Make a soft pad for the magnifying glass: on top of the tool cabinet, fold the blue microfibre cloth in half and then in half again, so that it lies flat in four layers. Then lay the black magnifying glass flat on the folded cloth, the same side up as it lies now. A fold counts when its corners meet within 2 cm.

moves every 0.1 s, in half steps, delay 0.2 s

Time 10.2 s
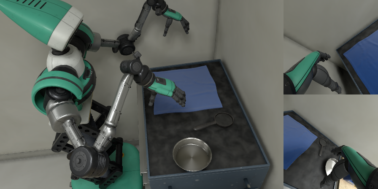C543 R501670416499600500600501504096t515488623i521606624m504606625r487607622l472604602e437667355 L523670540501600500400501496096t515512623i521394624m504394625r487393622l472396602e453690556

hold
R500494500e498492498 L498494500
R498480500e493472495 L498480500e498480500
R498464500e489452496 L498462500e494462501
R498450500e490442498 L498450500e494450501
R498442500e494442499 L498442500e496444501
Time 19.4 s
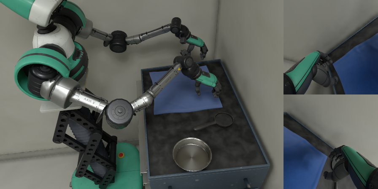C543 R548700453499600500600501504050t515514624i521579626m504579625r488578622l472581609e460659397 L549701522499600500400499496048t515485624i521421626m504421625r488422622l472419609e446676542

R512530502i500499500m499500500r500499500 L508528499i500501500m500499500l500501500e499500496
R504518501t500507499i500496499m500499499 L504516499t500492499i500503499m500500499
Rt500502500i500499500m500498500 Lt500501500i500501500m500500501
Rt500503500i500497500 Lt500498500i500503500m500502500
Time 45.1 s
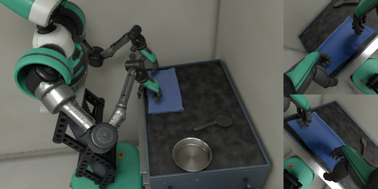C543 R478707463466594499591533525057t515511625i521582626m504583626r488584622l472585609e443670379 L478705511466594499407467517057t515489624i521417625m504417625r488416622l473414610e409698545

R480480499 L480480499
R496466501 L496468501e525488521
R508460501 L512460500e547472548
R512472500 L512472502e539476543
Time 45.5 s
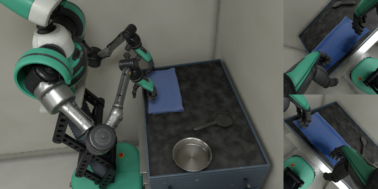C543 R473703463466594499591533525057t515511625i521582626m504583626r488584622l472585609e442670378 L473702510466594498407467517057t515489624i521417625m504417625r488416622l473414610e405698545

Le515488518
L500498500
hold
hold
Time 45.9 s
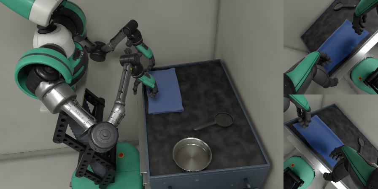C543 R475699463466594499591534525057t515511625i521582626m504583626r488584622l472585609e444669379 L475698511466594499407466517057t515489624i521417625m504417625r488416622l473414610e412694553

hold
R527514502 L525516502e511488519
R553530502 L547532503e524476539
R571542504 L565542504e531474534
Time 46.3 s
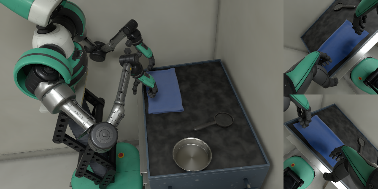C543 R475699463466594499591533525057t515511625i521582626m504583626r488584622l472585609e444669379 L475698510466594499407467517057t515489624i521417625m504417625r488417622l473414610e412694552

R577546503 L569548504e528484512
R565544503 L562544507
R472484504500500500500 L474486500498500500500e488506498
hold
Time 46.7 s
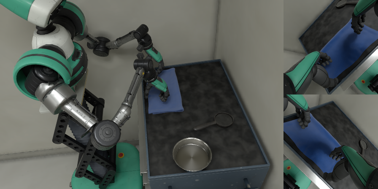C543 R489708463465594499591534525057t515511625i521582626m504583626r488584622l472585609e446669382 L488707510465594499408466517057t515489624i521417625m504417625r488417622l473414610e418690558

L467478499
hold
L488490502
Le492508489
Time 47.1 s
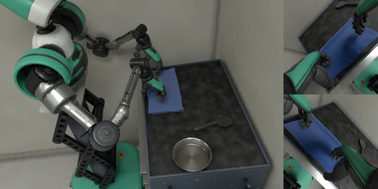C543 R483705463466594499591534525057t515511625i521583626m504583626r488584622l472585609e446669381 L484705510466594499407466517057t515490624i521417625m504417625r488417622l473414610e417690558

Le491520465
R499498504 L498500502e490526447
Le489526441
Le490518449
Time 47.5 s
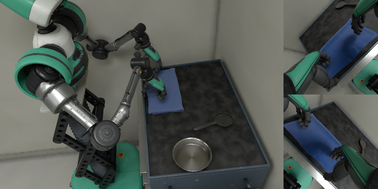C543 R484705464465594498591534525057t515511625i521583626m504583626r488584622l472585609e446669381 L483704510465594498407466517057t515490624i521417625m504417625r488417622l473414610e415692554

L498500498
L500500500
hold
hold
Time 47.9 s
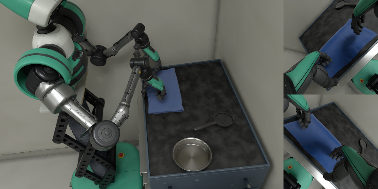C543 R484705463465594499591534525057t515511625i521583626m504583626r488584622l472585609e446669381 L483703510465594498407466517057t515490624i521417625m504417625r488417622l473414610e413696545

hold
R510510501501500492500 L508510501501500492500
R520520499499500482500 L518520501501500482500
R526528500500500474500 L523528503502500475500
